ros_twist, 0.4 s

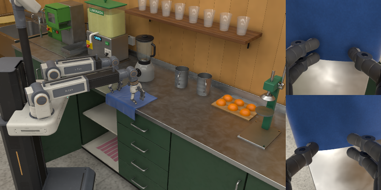R 650 126 947, 20 12 -97, 71 67 23, 40, tips 0 -30 146, 12 27 147, -12 27 147. L 471 335 919, 1 0 -100, -73 -68 -1, 40, tips 0 30 145, 12 -28 147, -12 -28 147. Camera 628 -1809 2073, 2 87 -49, 100 -2 1

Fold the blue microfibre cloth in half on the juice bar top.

right_twist: {linear: {x: 0.025, y: 0.012, z: -0.018}, angular: {x: -0.24, y: 0.42, z: 0.00}}
right_gripper: {position: 0.040}
right_thumb: {thumb_x: 0.000, thumb_y: 0.000, thumb_z: 0.000}
right_index: {index_x: 0.000, index_y: 0.000, index_z: 0.000}
right_middle: {middle_x: 0.000, middle_y: 0.000, middle_z: 0.000}
left_twist: {linear: {x: 0.000, y: 0.000, z: 0.000}, angular: {x: 0.00, y: 0.00, z: 0.00}}
left_gripper: {position: 0.042}
left_thumb: {thumb_x: 0.000, thumb_y: 0.000, thumb_z: 0.000}
left_index: {index_x: 0.000, index_y: 0.000, index_z: 0.000}
left_middle: {middle_x: 0.000, middle_y: 0.000, middle_z: 0.000}
